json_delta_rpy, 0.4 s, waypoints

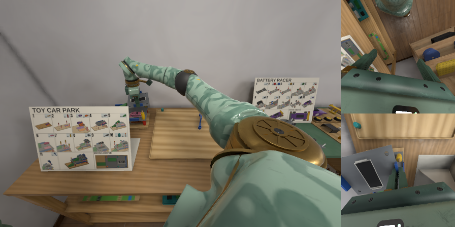R 616 -400 175, -1 -1 -100, -76 65 0, 5. L 387 138 263, -1 0 -100, -1 100 0, 110. Base. Head -54 39. Camera 143 -69 543, 46 -63 -62, -81 -59 0

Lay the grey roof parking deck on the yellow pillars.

{"right": {"position": {"x": 25.2, "y": 15.7, "z": -7.5}, "rotation": {"roll": 0.0, "pitch": -0.9, "yaw": -8.5}, "grip": 0.00}, "left": {"position": {"x": -0.3, "y": -0.1, "z": 0.1}}, "base": {"forward": -0.1, "left": -0.1, "turn_left": 0.0}}
